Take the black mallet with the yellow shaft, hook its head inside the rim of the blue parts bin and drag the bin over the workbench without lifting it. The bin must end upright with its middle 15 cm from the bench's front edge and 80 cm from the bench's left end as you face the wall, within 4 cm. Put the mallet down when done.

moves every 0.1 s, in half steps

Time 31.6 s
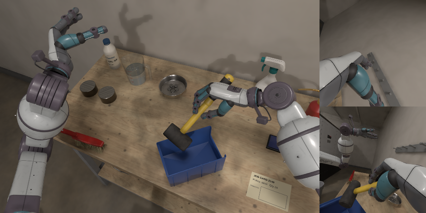C552 R514671378439579499437452561011t521541652i533572654m509574654e594673261 L435596412571492570570502429119t521514652i530370654m506370654e353696366

R485510562478526502500
R483512562476526500500
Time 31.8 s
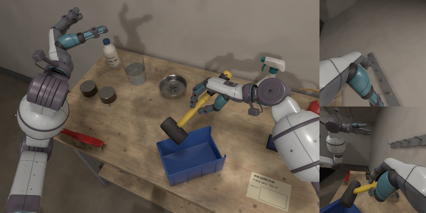C552 R512672385439579498443458570011t521541652i533572654m509574654e593669265 L435596413571492570570502429119t521514652i530370654m506370654e353696366

R480514560476526500500
R480512560478528500500
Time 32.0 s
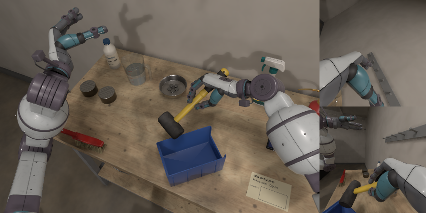C552 R510673392439579496450465579011t521541652i533572654m509574654e591666269 L435596412571492570570502429119t521514652i530370654m506370654e353696366

R480514558478528500500
R480518558478526500500e480462534
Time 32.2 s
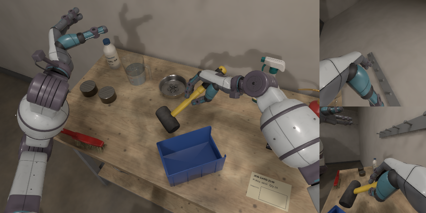C552 R508675398439579495458473587011t521541652i533572654m509574654e589663273 L435596413571492570570502429119t521514652i530370654m506370654e353696366

R478528557480524500500e475466541
R473540556482522501500e473480541
